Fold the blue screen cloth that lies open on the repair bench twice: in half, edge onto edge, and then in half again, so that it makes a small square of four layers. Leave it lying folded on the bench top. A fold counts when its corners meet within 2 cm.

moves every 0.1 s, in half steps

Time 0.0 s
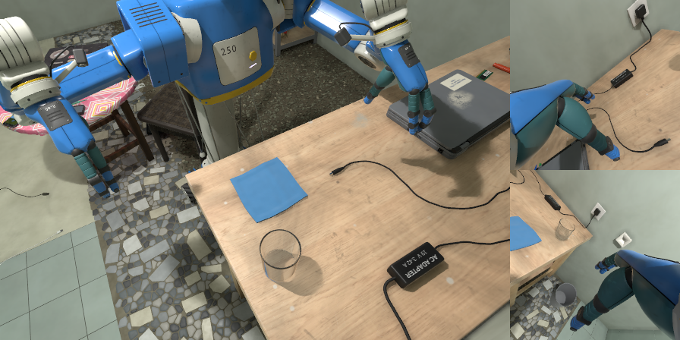C552 R425601332500600500559500419096t515488623i521606624m504606625e362606392 L567604364500600500441500581096t515512623i521394624m504394625e582610439

R500496503 L500498503
Rm500498500
Ri498500500m500481499
Ri496500500m500456485
Ri495500500m501445462 L501496504
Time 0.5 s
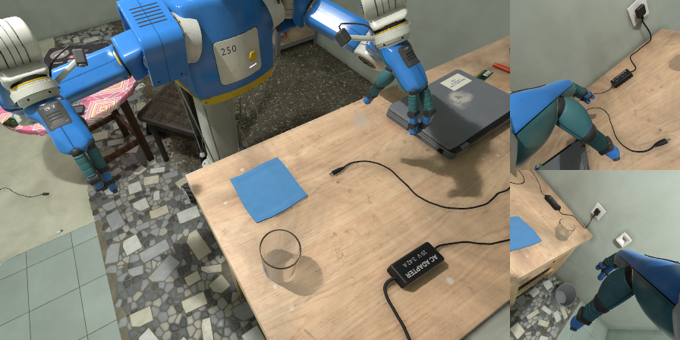C552 R425601332500600500559500419085t515488623i518605624m504572617e362606392 L566604364500600500441500581096t515512623i521394624m504394625e582610439

Rm502459456
Ri498500500m502483469
hold
Rm500499494
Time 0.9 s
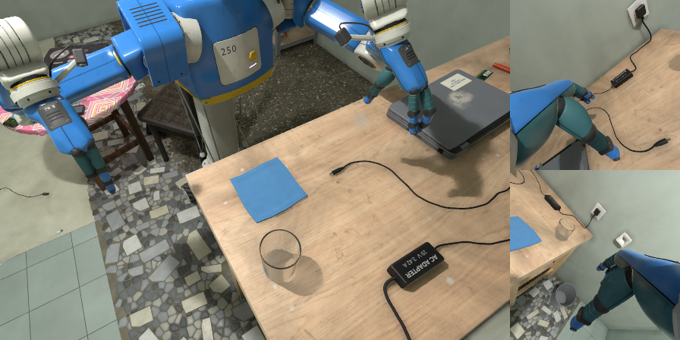C552 R425601332500600500559500419072t515488623i516605624m506544578e362606392 L567604364500600500441500581096t515512623i521394624m504394625e582610439

Rm500500496
Rm500500497 Lm500502500
Li498500500m500519499
Li496500500m500544485
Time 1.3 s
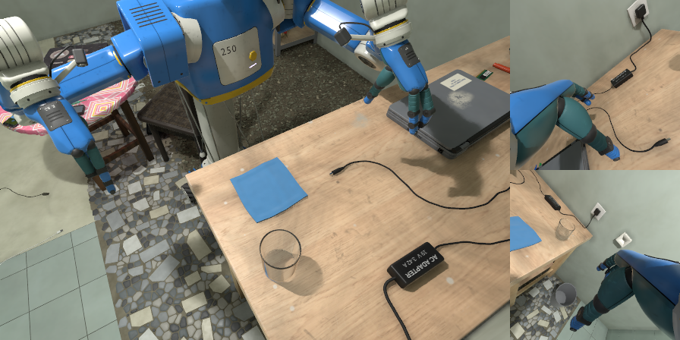C552 R425601332500600500559500419072t515488623i516605624m506544575e362606392 L567604364500600500441500581096t515512623i520394624m504407625e582610439

Li495500500m501555462
Lm502541456
Li498500500m502517469
hold
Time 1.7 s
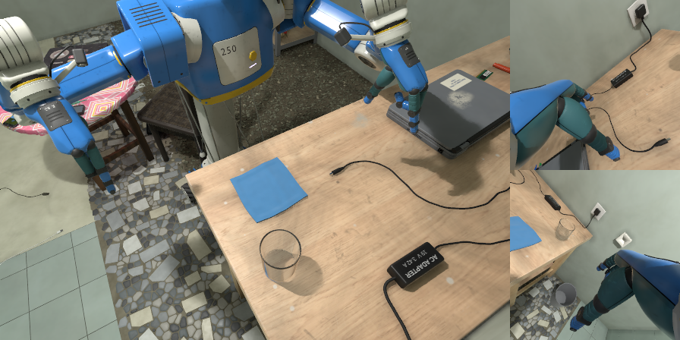C552 R425601332500600500559500419072t515488623i516605624m506544575e362606392 L567604364500600500441500581071t515512623i516395624m506456580e582610439

Lm500501494
Lt500499500i500501500m500500496
L486498505t500489501i500511501m500500497e500492497
L463498506t500487501i500512501e500486497
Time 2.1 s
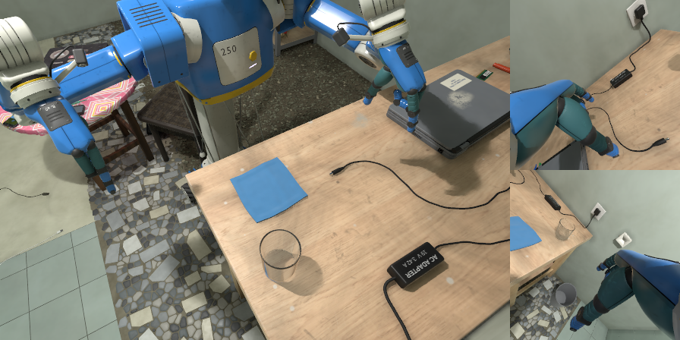C552 R425601332500600500559500419072t515488623i516605624m506544575e362606392 L565604364500600500441500581061t515506624i516402625m506456575e582610439

L434500507499502498500t500485501i500515501e500476494
L409502508497504500500t500487500i500514500e494470487
L393508512497504500500t500487500i500513500e490468482
L390512511498504501500t500487500i500512500e482468476
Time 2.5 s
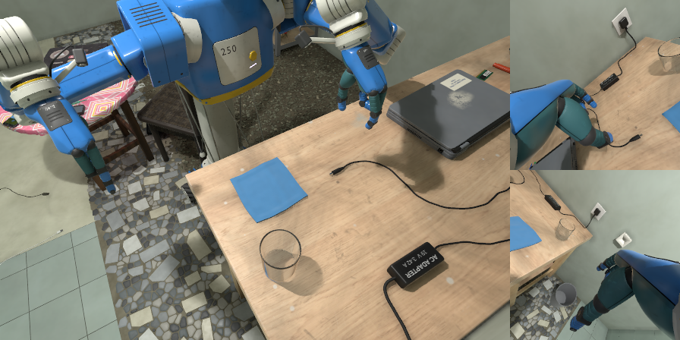C552 R425601332500600500559500419072t515488623i516605624m506544575e362606392 L547605366501600499443502582036t515489624i516419625m506456575e581604437

L393518512500504500500t500488500i500512500e482462476
L392522510499506498500t500490500i500510500e478456474
L394530510497506500500t500492500i500505500e480448477
L399536512498506501500t500499499i500504499e475448477
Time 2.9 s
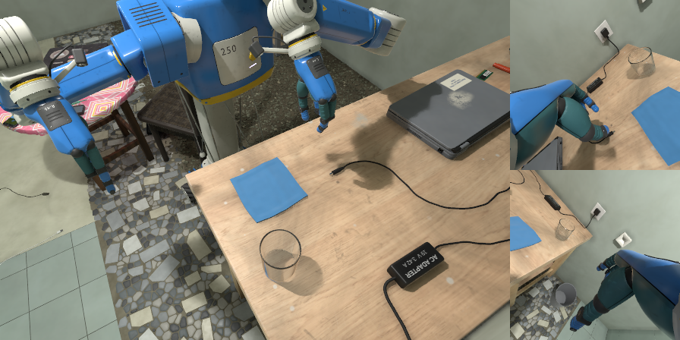C552 R425601332500600500559500419072t515488623i516605624m506544575e362606392 L525611367502600498446503584019t515477624i516430625m506456575e577596433

R501498504 L404546512498504501500t501488497i501516496m500500497e473446478
L406550511497506500500t500496499i500505499m500500499e465444475
L414562509t501486497i501511497m500500498e459448475
L420568509498506501500t499504501i499491502m500500502e454470472
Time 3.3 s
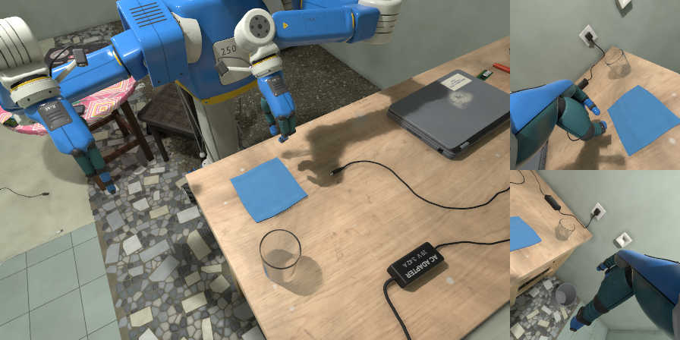C552 R425601332500600500559500419072t515488623i516605624m506544575e362606392 L507623369502600497448504586004t516468622i516441623m506456573e570585428

L430580508498506501500t499506502e455506470
L443588508497506500500
L460586506
L477576504499504498500
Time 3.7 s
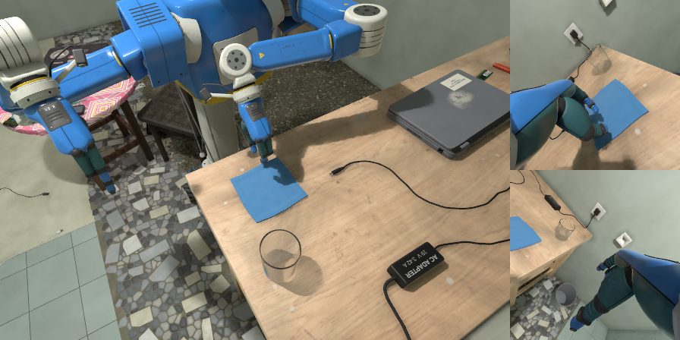C552 R425601332500600500559500419072t515488623i516605624m506544575e362606392 L496640370503600496451505587017t515476625i515431625m506456575e563589423

L490558504
L495542504
L498524504498500501500
hold
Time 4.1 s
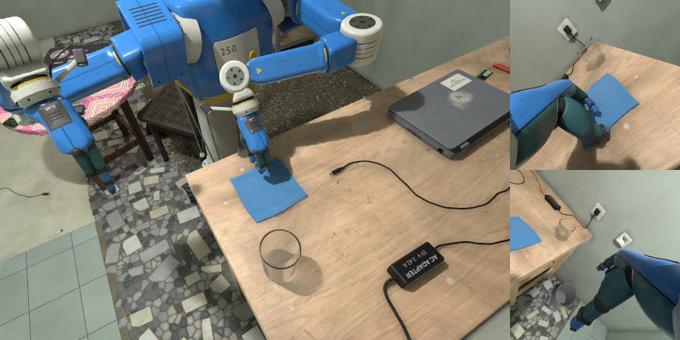C552 R425601332500600500559500419072t515488623i516605624m506544575e362606392 L495648370503600495452506588017t515476625i515431625m506456575e561595422

hold
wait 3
L500496503
L501494504
hold
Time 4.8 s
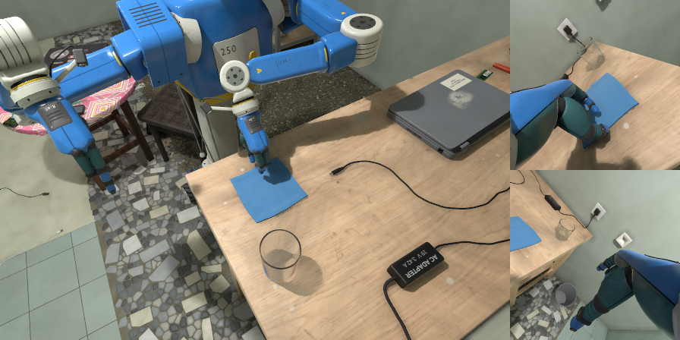C552 R425601332500600500559500419072t515488623i516605624m506544575e362606392 L495648370503600495452506588017t515476625i515431625m506456575e562595422

hold
hold
L500500503
L498502501
L498506501
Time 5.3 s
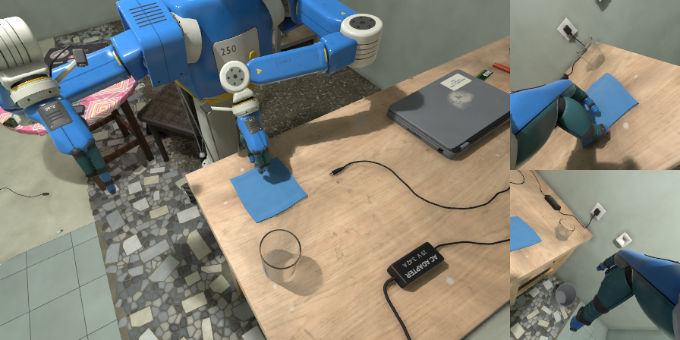C552 R425601332500600500559500419072t515488623i516605624m506544575e362606392 L495648370503600495452506588017t515476625i515431625m506456575e562595422

L498506501
L498508501
L500508500
L501508502
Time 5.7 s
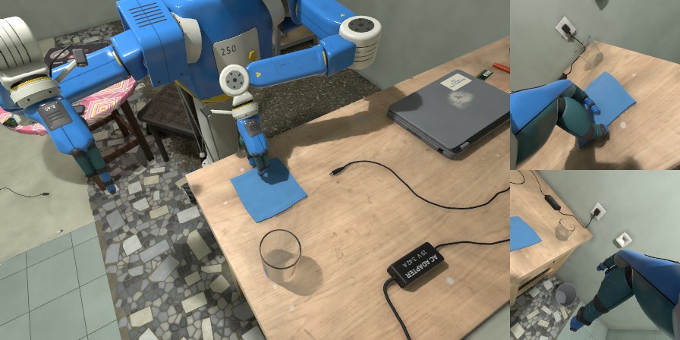C552 R425601332500600500559500419072t515488623i516605624m506544575e362606392 L495651370503600495452505588017t515476625i515431625m506456575e561596422

L501506502
L500506503
L500508503
L500508503e496500498
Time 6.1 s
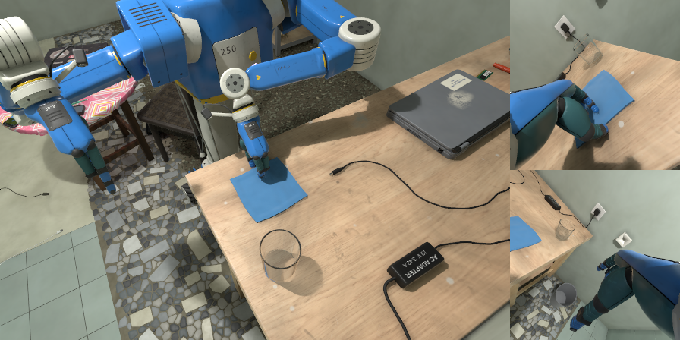C552 R425601332500600500559500419072t515488623i516605624m506544575e362606392 L495653370503600495452506588017t515476625i515431625m506456575e561597422

L500510503e496502498
L500498503t501500500e500504500
hold
hold
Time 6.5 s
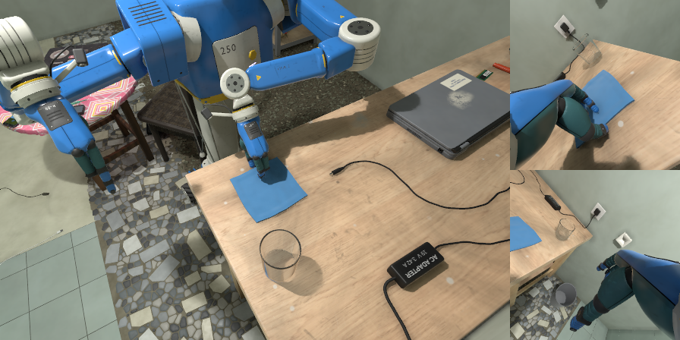C552 R425601332500600500559500419072t515488623i516605624m506544575e362605392 L495653370502600495452505588017t515476624i515431625m506456575e561598422

L501498502
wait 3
L501500502
Lt500498499
L503502500t501492498i501506499m500500498
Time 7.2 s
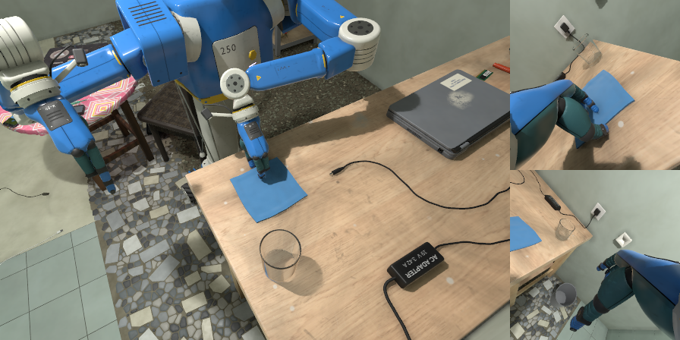C552 R425601332500600500559500419072t515488623i516605624m506544575e362605392 L495653370503600495452506588017t515475624i515431625m506456575e561598422

L503502497t501485497i501512497m500500497
L505502496499500498500t501484496i502515496m500500497
L503500497497500497500t501488497i502512497m500500497
L503498497t500492498i501508498m500500497
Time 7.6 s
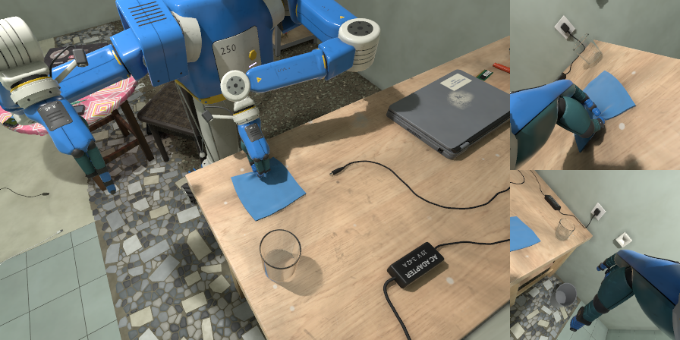C552 R425601332500600500559500419072t515488623i516605624m506544575e362605392 L496653368504600494452507588000t517461621i517443622m506456571e561598422

L503500497496500498500m500500497
L505502496t500493498i500507498m500500497
L505502496497500500500t500492498i501508498m500500497
L505502496m500500497
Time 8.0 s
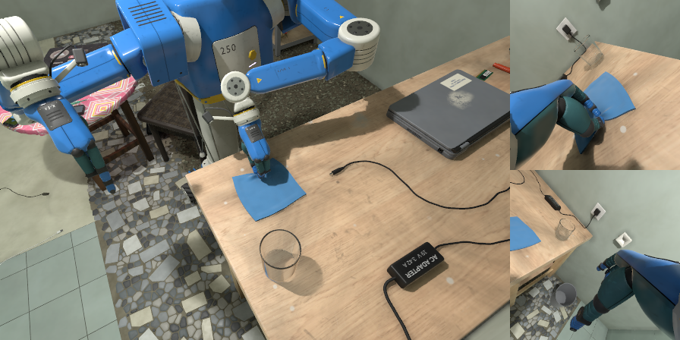C552 R425601333500600500559500419072t515488623i516605624m506544575e362605392 L496653367504600492452509587000t516461622i516444623m507456567e561598422

L505502496499500498500t500491497i501509497m500500497
L504502499499500498500t500490497i501510497m500500497
L503502500m500499498
Lt501489497m500499498
Li502510496
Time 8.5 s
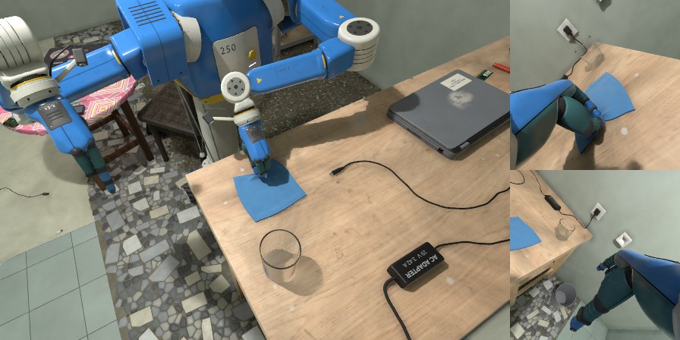C552 R425601333500600500559500419072t515488623i516605624m506544575e362605392 L496653367505600491452510587000t516461623i516444624m507455563e561598422

Lt501488496i502511496
hold
hold
L503490497
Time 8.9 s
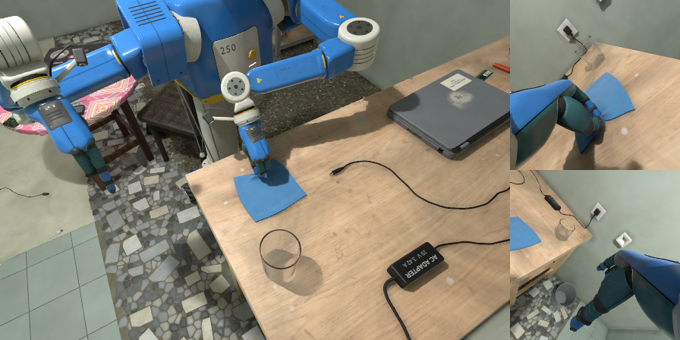C552 R425601333500600500559500419072t515488623i516605624m506544575e362605392 L497653367505600491452510587000t516461623i517444624m507455563e561598422

L506472492501500502500
L511458485
L514454482503500503500t501488496
L515456481
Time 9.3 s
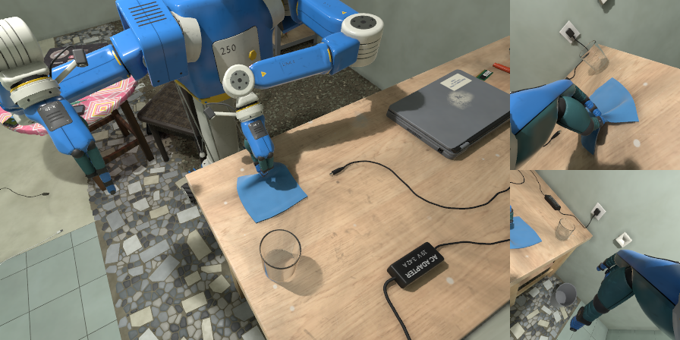C552 R425601332500600500559500419072t515488623i516605624m506544575e362605392 L499646363504600493452508587000t516460623i516444624m507455563e562595422

L517460477504500502500i502512496
L519466473t501488495
L520474469504500502500t501487495i502513495
L522482467
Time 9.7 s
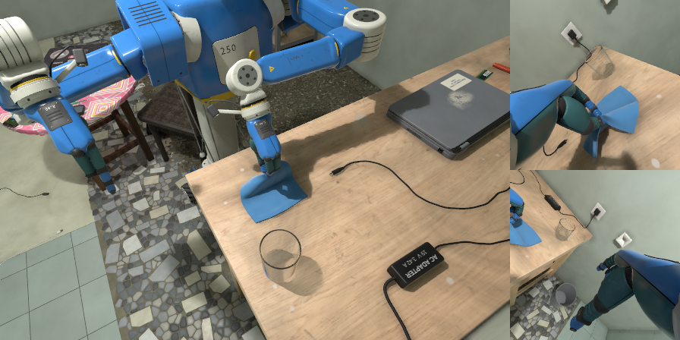C552 R425601332500600500559500419072t515488623i516605624m506544575e362605392 L502640357503600496452505588000t516461623i516445624m507455562e563592423

L523490469501500502500
L522498470501500502500
L519506473503500503500
L516514475
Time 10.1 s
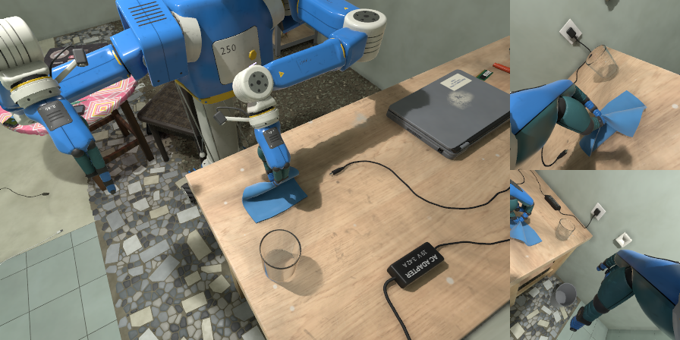C552 R425601332500600500559500419072t515488623i516605624m506544575e362605392 L506641351501600498452503588000t516461623i516445624m507455562e563592423

L516522478501500502500
L514528482501500502500
L511532488503500503500e495514497
L506524492
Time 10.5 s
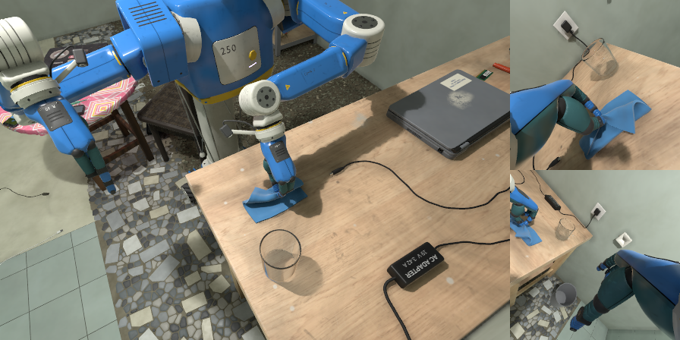C552 R425601332500600500559500419072t515488623i516605624m506544575e362606392 L508647347500600500452500588000t516461623i516445624m507455562e562595423

L503510497
hold
hold
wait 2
L496496511
